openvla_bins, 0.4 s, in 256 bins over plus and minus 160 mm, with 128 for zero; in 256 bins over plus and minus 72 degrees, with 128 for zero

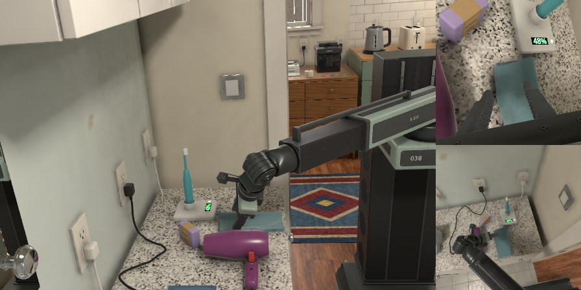R 56 214 1272, -19 61 77, 0 -79 62, 52. Camera 714, -8 -93 -36

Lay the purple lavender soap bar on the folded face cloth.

93 130 122 109 96 135 165
